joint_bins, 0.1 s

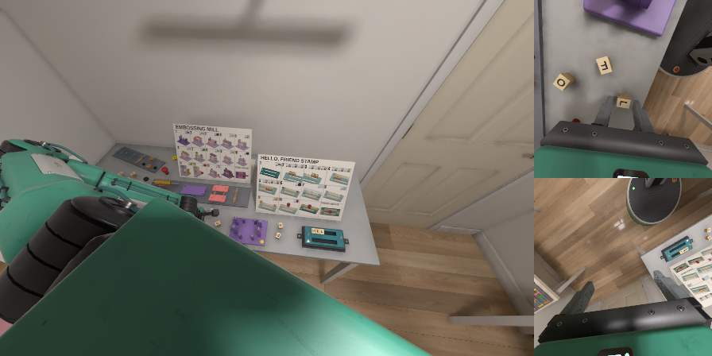R joints 49 76 -25 126 -82 115 -134, 407 -410 494, 0 0 -100, 0 100 0, 110. L joints 18 81 -80 116 43 -44 172, 255 447 35, -1 0 -100, -89 -46 1, 36. Torso joints 835. Base. Head 29 52. Camera 120 36 820, 54 30 -78, 48 -88 0

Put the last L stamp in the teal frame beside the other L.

128 128 128 128 128 128 128 255 128 128 128 128 128 128 128 84 128 128 128 128 128 128
